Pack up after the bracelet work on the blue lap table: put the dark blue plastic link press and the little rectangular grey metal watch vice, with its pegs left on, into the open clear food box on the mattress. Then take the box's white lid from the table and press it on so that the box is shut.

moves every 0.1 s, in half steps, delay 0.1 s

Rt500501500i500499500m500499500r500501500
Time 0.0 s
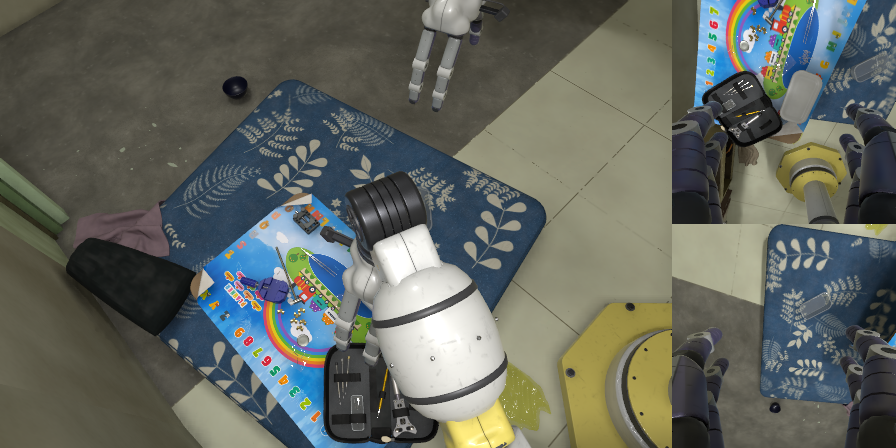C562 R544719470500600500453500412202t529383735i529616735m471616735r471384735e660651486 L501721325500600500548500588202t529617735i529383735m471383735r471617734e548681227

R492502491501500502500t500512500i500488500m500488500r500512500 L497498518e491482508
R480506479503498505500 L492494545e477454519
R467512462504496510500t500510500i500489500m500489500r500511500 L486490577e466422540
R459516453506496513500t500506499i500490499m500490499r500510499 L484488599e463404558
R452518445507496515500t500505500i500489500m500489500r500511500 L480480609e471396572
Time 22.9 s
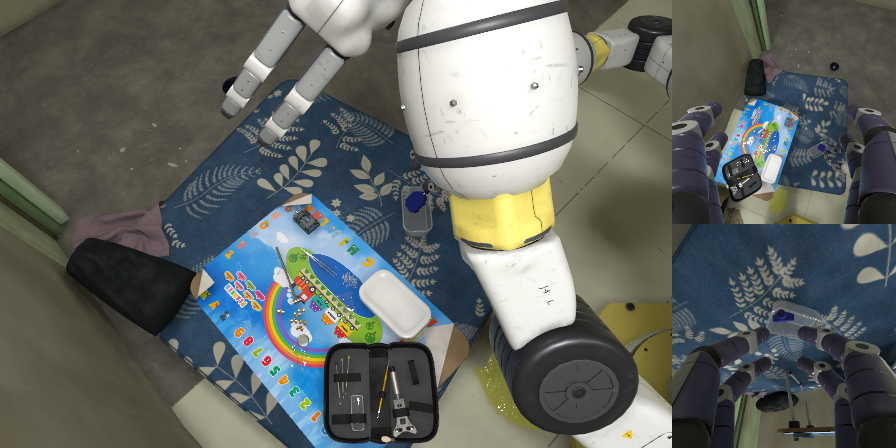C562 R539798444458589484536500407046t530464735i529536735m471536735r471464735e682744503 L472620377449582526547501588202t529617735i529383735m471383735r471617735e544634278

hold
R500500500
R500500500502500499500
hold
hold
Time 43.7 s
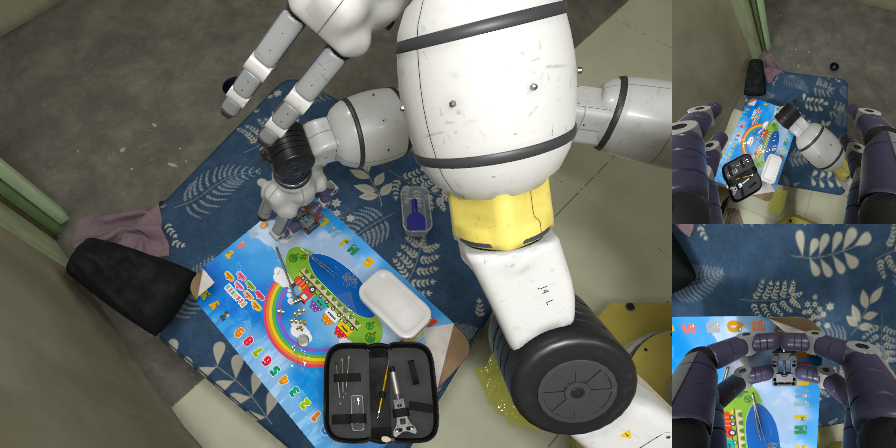C562 R448769401489599513573500569000t529485706i529507703m471530710r471470710e570698420 L472621377449582526547501588202t529617735i529383735m471383735r471617735e544635278

R508420502500502500500m500481491r500519491
R523424507499506498500i500498499
R553442521499510498500
R582462534499516498500
R601478541499520498500
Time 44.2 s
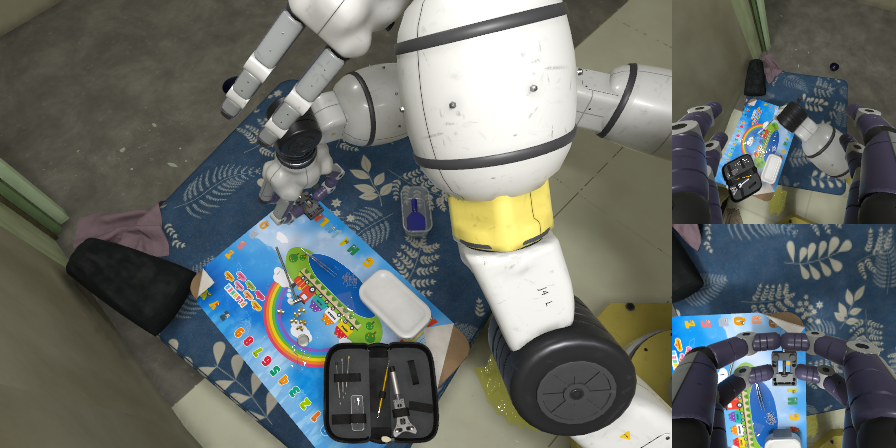C562 R457752405488598515577500563000t529485706i529507703m471530710r471470710e576692433 L472620377449582526547501588202t529617735i529383735m471383735r471617735e544635277

R603486542498520497500
R605490544496520493500
R604492546495520491500e554490584
R601502546496522490500e558468579
R601512546496524490500e561466575
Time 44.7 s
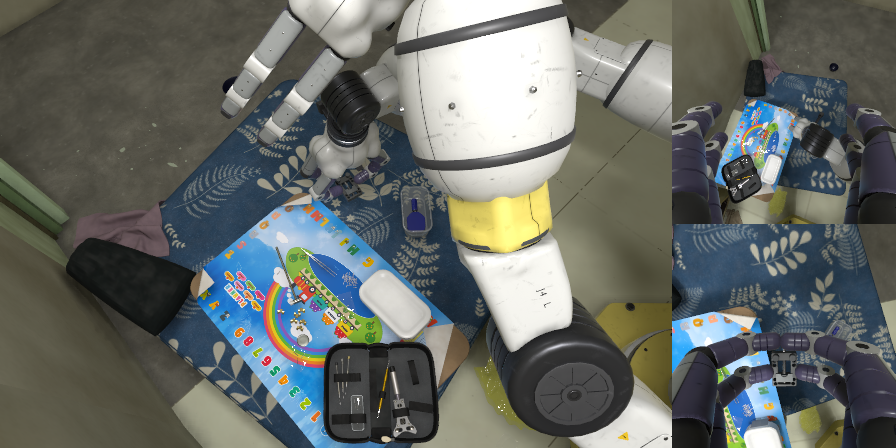C562 R484749415488598517588502548000t529485706i529507703m471530710r471470710e592691461 L472620377449582526547501588202t529617735i529383735m471383735r471617735e543635277

R595536540496524490500
R592560539495524491500i500498499
R584578533496524493500
R576588531497524492500
R564596524499522494500
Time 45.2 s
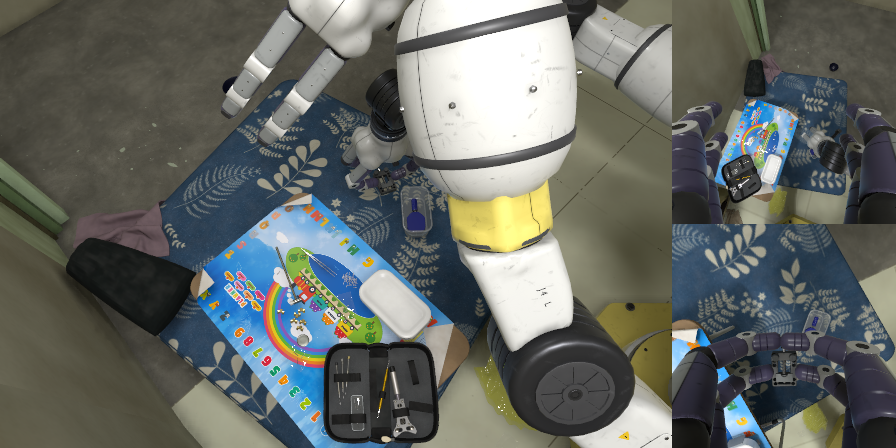C562 R504761424492598517595502531000t529485706i529507703m471530710r471470710e604694475 L472620377449582526547501588202t529617735i529383735m471383735r471617735e543635277

R559600523499520494500
R557602524499520494500e537544529
R554598523498520497500
R556596522498520497500
R558596521499520498500r500518491
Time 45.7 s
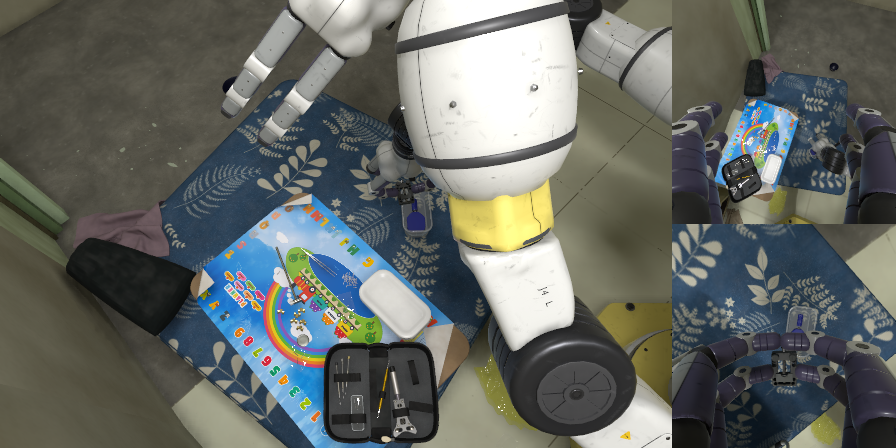C562 R521789430498598518599500511000t529485706i529507703m471530710r471470710e617708485 L472620377449582526547501588202t529617735i529383735m471383735r471617735e544635277

R552596520499518498500
R545590519499514498500m500482491
R527576509499508498500t500501499
R512560504e508520502
R502532499
